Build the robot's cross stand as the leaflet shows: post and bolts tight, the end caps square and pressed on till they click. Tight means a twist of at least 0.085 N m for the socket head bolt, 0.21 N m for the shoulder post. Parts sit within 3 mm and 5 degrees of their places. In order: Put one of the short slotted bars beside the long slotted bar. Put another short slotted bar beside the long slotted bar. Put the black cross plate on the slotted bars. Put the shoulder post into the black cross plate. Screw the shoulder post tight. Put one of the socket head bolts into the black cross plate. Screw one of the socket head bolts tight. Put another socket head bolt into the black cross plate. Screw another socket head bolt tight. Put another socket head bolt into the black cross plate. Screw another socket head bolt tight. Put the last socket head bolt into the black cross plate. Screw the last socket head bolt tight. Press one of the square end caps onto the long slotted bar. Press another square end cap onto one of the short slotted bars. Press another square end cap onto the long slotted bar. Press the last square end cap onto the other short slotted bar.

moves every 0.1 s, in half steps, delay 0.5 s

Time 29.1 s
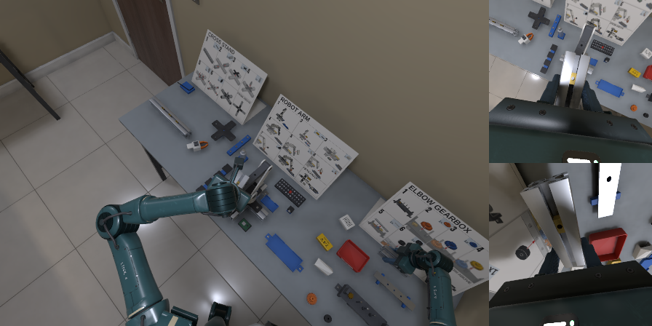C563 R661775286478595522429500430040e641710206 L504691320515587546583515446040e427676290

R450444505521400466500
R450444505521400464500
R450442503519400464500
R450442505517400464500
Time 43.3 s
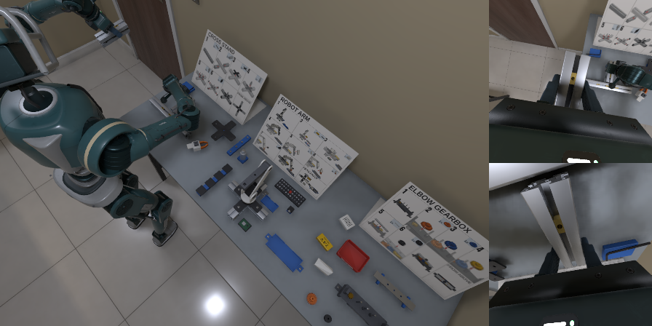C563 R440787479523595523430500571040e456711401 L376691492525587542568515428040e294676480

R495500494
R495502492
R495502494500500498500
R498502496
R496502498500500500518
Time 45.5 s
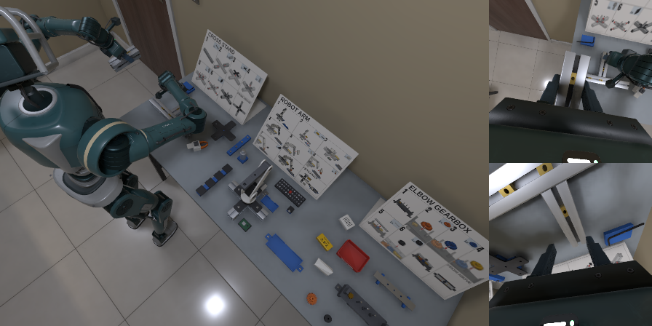C563 R439774472523594523447493584058e463709395 L385715476526589537569510428040e302686482

R559494446525608528500 L536596434494500499500e551554481
R559494446524608526500 L534596437494500499500
R557496447524608526500 L529598445494500501500
R557496447526608526500 L522598458494500501500
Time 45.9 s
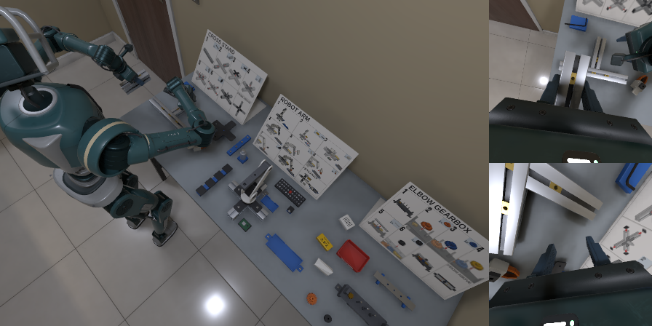C563 R450773461524594523516473595058e471713382 L393735463526591533569506428040e313697481

R559494446526608526500 L512580477
R557494447526608526500 L503558492
R555500447524604526500 L500530498
R552508451522596524500
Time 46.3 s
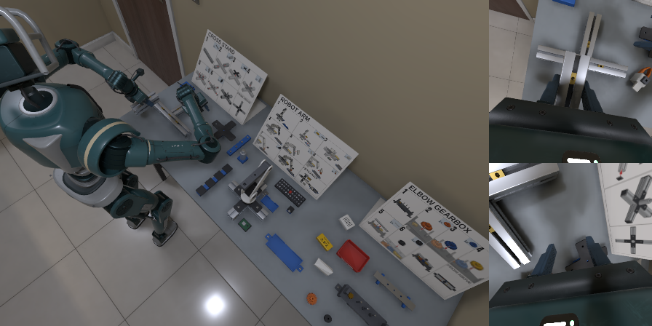C563 R463772450523594523581468549058e476717367 L401755449526592529570502429040e323709477

R535524467516566517500
R517536484509534507500
R506528495502512502500
hold
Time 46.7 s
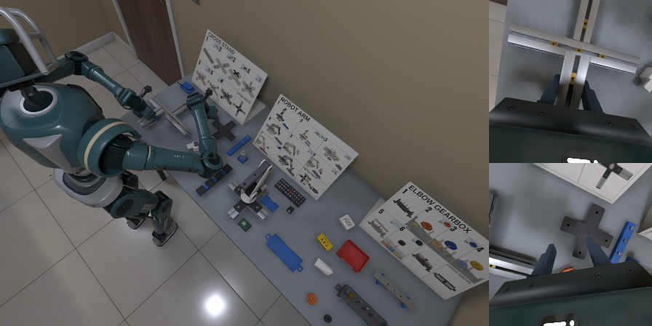C563 R475771439524594523594483471058e478720353 L404772443526593526570500429040e327718472

hold
hold
L499508492
L501520484502502500500
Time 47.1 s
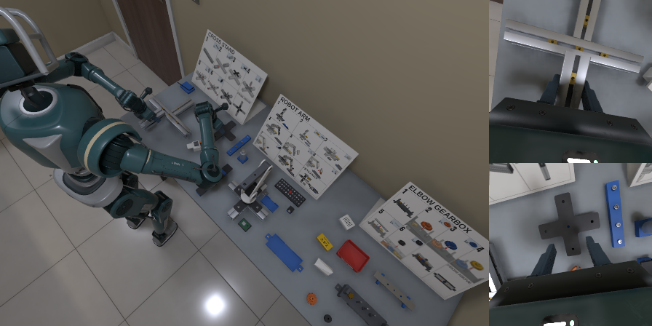C563 R482775432524594523570500429058e478721344 L404773443526593526570500429040e326719472

L501530486
L504534498
L502536504
L502532504e500506496
L502530504e500504498
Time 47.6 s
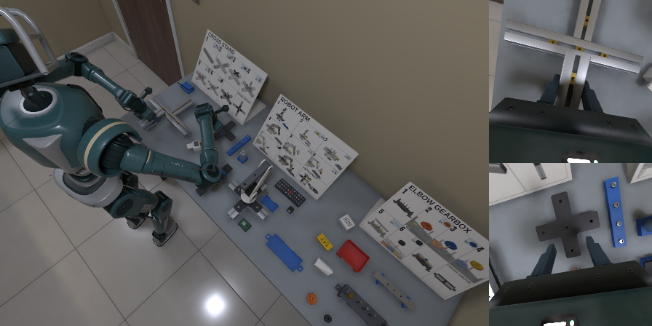C563 R482776431524595523569500428058e477722344 L404774443526593526570500429040e327719472

L502528504
L500518500
L500506500
hold
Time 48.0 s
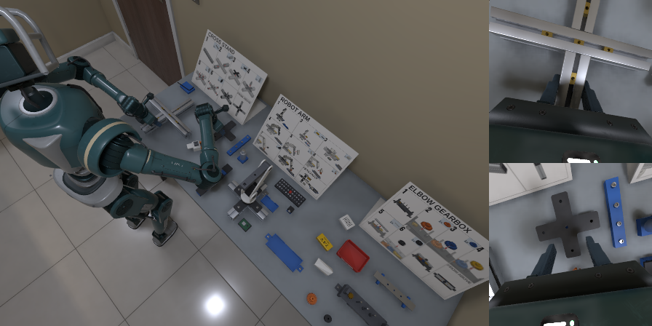C563 R482776431524595523569500428058e477722344 L405781442527593527570501428040e327722470

hold
L504502502
L506504503498500498500
L506504503
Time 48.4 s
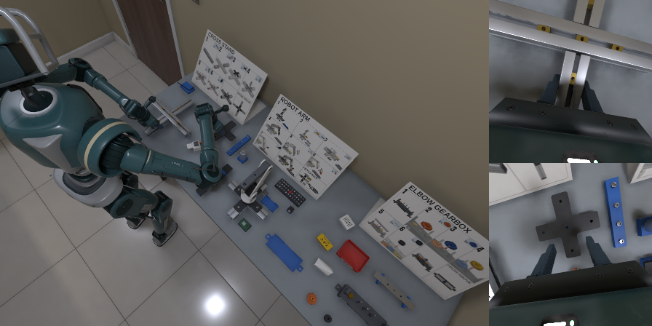C563 R482776431524595523569500428058e477722344 L405786442527593527570500428040e327724469

L502502504500500500518
hold
hold
hold
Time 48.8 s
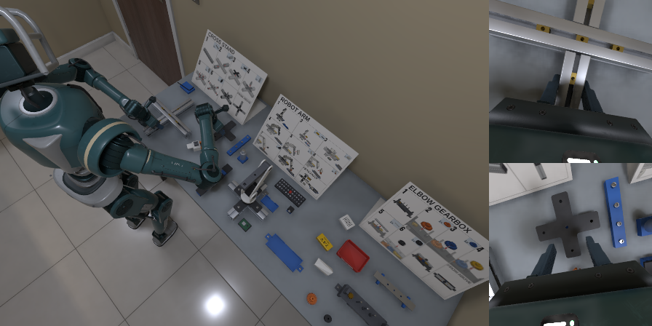C563 R482776431524594523569500428058e477722344 L406787443527593526570500428040e327724469

hold
hold
R500522504500498500500 L495478494
R503540508 L491452491
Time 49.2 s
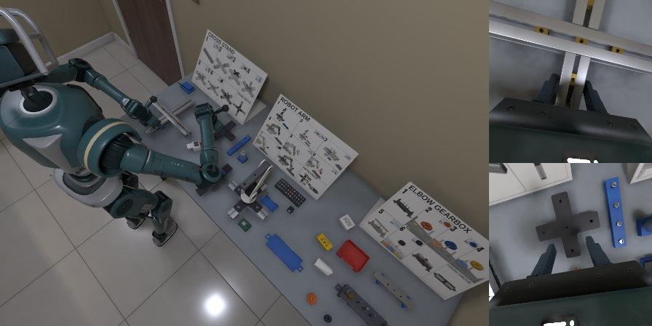C563 R482776431524594523569500428058e477722344 L407787443527593526570500428054e327724469

R503544508500498500500 L489438491500502500500
R501534506500498500500 L488440495498506500504
R498528502 L489456509496518498500
R500524500 L490476523495532494500
R500516502 L488492541491548493500
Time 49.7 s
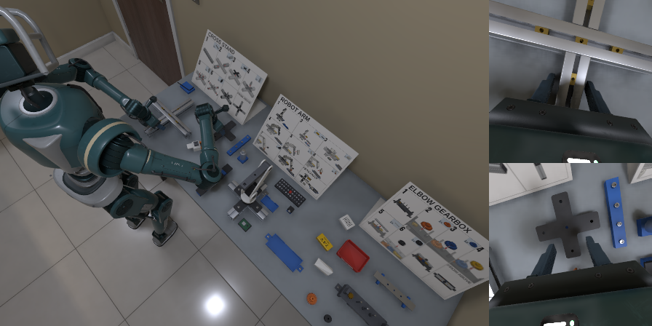C563 R483778432524594523570500428058e477722345 L406786443527593526570500428058e327723469

L485498552489560493500e420446527
L483500560489566491500e422442523
L483500558489570489500e435440518
L485498558491564485500e445450511
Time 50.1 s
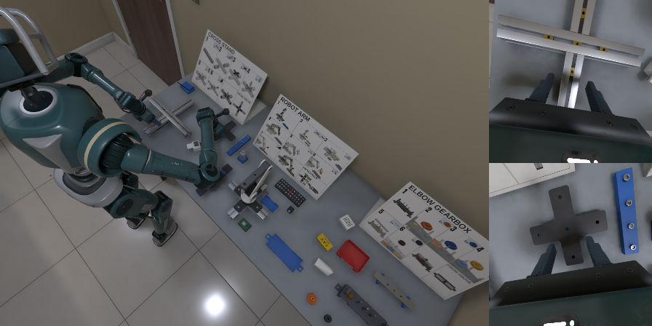C563 R483785433523595523570500429058e475725346 L404774442529593523565498424062e324718473

L487496553494558480500e456466504
L484498550496554480500
L484496550498552476500
L487496551499552472500
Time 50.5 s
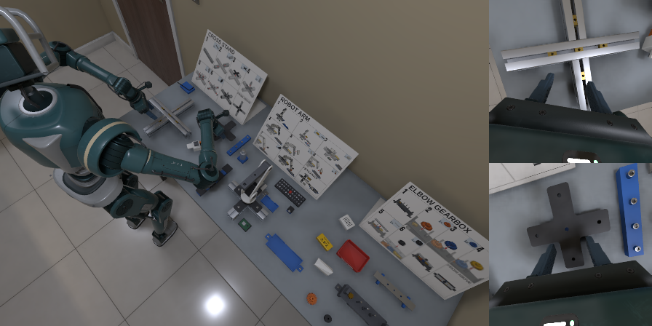C563 R483787433523595523571500429058e475726346 L401774452539592503530491405062e309709478

L486498549499552470500e478544482
L483500552499556468500e492556479
L481500552499558466500e509550483
L484496544499548470500
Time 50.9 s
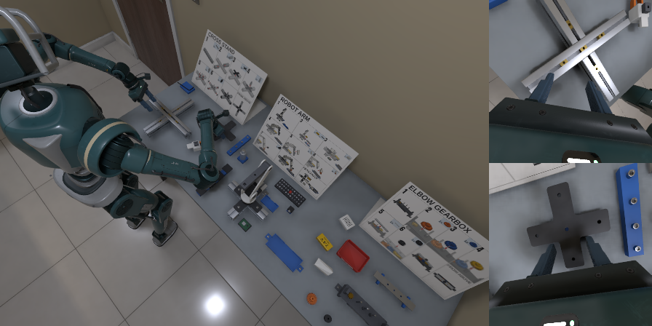C563 R483787433523595523570500429058e475726346 L398773463546587480486485402062e300701479

L491496529500532478500
L495498514501516490500
R500500498500500500466
hold
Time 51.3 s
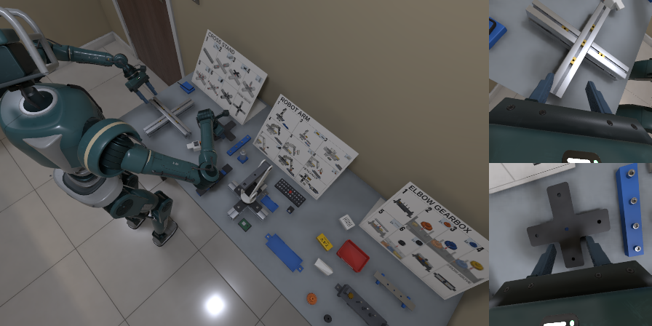C563 R483787433523595523570500429058e475726346 L395773474552576460449490415062e296708476

hold
hold
hold
hold
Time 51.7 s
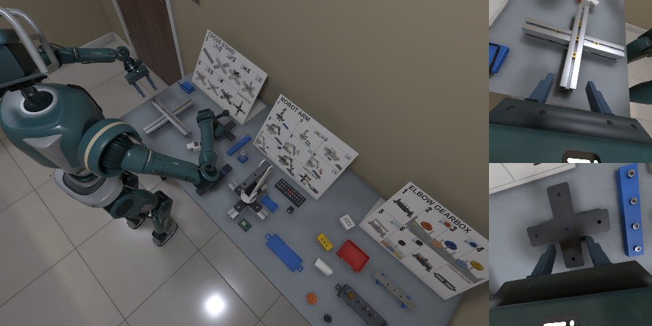C563 R483787433523595523570500429058e475726346 L392772481552567447429500430062e299713475

hold
hold
R500472500
R496444500
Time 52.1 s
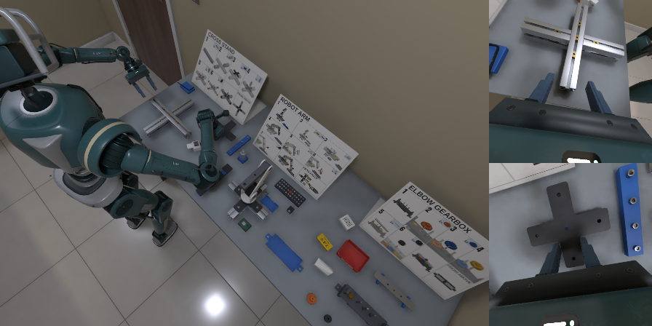C563 R483787433523595523570500429037e475726346 L392772480552567447428500430062e299713475

R476426506
R447430509
R413452514
R391480516
R379498517
R377500517500502500500
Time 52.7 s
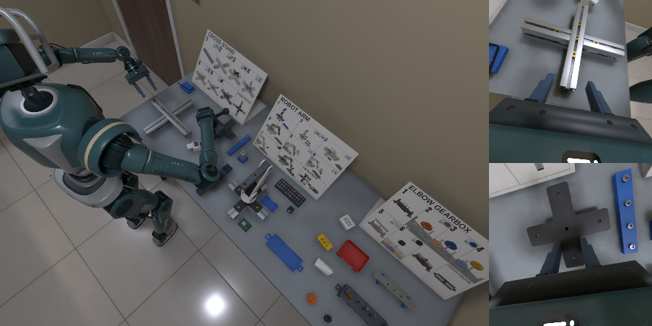C563 R482782433523595523571500429037e476724346 L392772480552567447428500430062e299713475

R375498517e461532560
R375498517e472508573
R377498517e484482586
R377498515500500502500e483470596 L500500500
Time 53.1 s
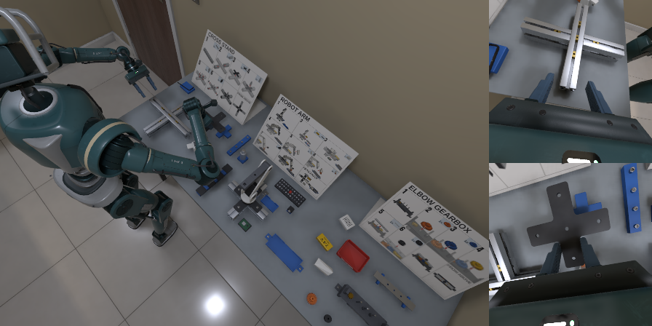C563 R466772435523594523570500429037e475726351 L392772480552567447428500430062e299713475

R379498515e471468599
R385498514e461470598
R409498512500502500500e461472580
R436500508e469478557
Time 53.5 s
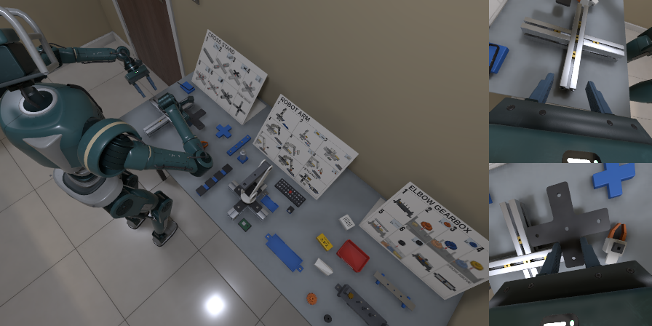C563 R441772439524594523570500428037e467731364 L392772480552567447428500430062e299713475

R466500503e485486530
R488500501e495496509
hold
hold
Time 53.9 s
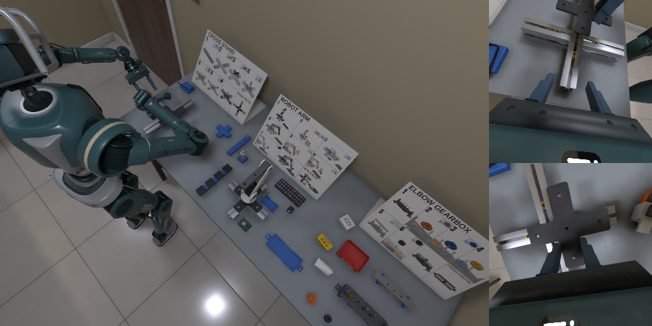C563 R416772442524594523570500428037e462725384 L392772480552567447428500430062e299713475

R511512515500498500500
R521524530
R523528534500498500500
R519522528500498500500
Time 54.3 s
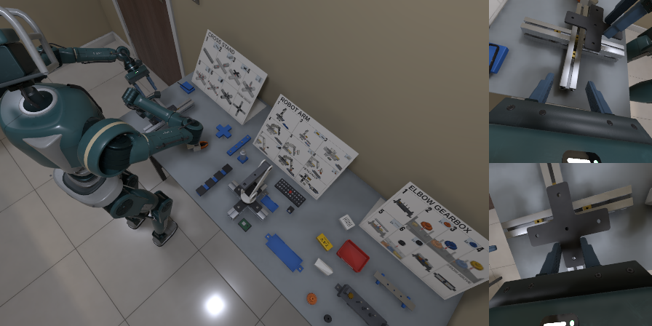C563 R407772444524594523569500427037e458722392 L392772480552567447428500430062e299713475

R512520517
R505520510
hold
R500504502
